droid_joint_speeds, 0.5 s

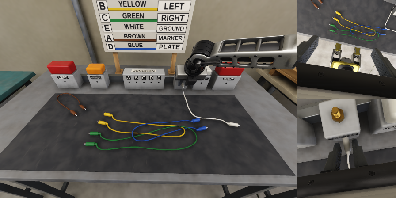R joints 102 34 -112 91 -107 59 64, 587 -162 55, 50 1 -87, 0 -100 0, 24. L joints 146 9 -118 50 -38 115 -142, 431 107 430, 0 0 -100, 0 -100 0, 110. Torso joints 349. Base. Head 0 43. Camera 123 0 386, 73 0 -68, 0 -100 0

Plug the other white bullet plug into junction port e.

[0.15, 0.17, 0.03, 0.44, -0.06, 0.24, 0.33, 0.79, 0.00, 0.00, 0.00, 0.00, 0.00, 0.00, 0.00, 0.00, 0.000, 0.000, 0.000, 0.000, 0.00, 0.00]
